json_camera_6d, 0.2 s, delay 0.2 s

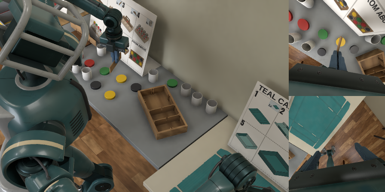R 195 301 901, -1 69 73, 8 73 -68, 110. L -123 -155 1521, -1 68 73, 93 28 -25, 2. Base. Camera 1124, 1 -69 -73
{"right": {"position": [0.195, 0.301, 0.901], "rotation": [0.997, -0.051, 0.057, 0.076, 0.726, -0.684], "gripper": 0.110}, "left": {"position": [-0.123, -0.155, 1.521], "rotation": [0.377, -0.674, 0.636, 0.926, 0.281, -0.250], "gripper": 0.002}, "base": [0.000, 0.000, 0.000]}

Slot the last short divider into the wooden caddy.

{"right": {"position": [0.195, 0.301, 0.901], "rotation": [0.997, -0.050, 0.058, 0.076, 0.726, -0.683], "gripper": 0.110}, "left": {"position": [-0.065, -0.119, 1.488], "rotation": [0.636, -0.558, 0.534, 0.772, 0.466, -0.432], "gripper": 0.000}, "base": [0.000, 0.000, 0.000]}
